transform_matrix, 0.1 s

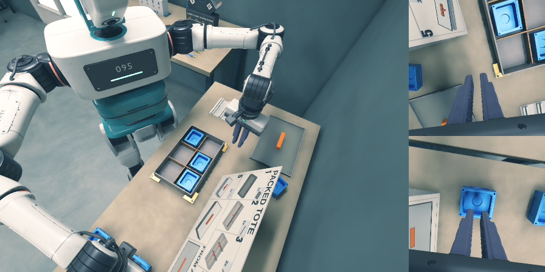R 606 -192 958, 0 1 -100, -86 -51 0, 13. L 431 271 1029, 0 0 -100, -92 -39 0, 13. Base. Camera 694 -44 1629, -47 30 -83, 48 87 4
right matrix: 0.511 -0.860 -0.004 0.606 -0.860 -0.511 0.008 -0.192 -0.009 -0.001 -1.000 0.958; gripper: 0.013
left matrix: 0.390 -0.921 0.001 0.431 -0.921 -0.390 -0.004 0.271 0.004 0.000 -1.000 1.029; gripper: 0.013
base: 0.000 0.000 0.000

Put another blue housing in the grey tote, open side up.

right matrix: 0.511 -0.860 0.003 0.613 -0.860 -0.511 0.003 -0.203 -0.001 -0.004 -1.000 0.956
left matrix: 0.390 -0.921 0.001 0.431 -0.921 -0.390 -0.004 0.272 0.004 0.001 -1.000 1.029
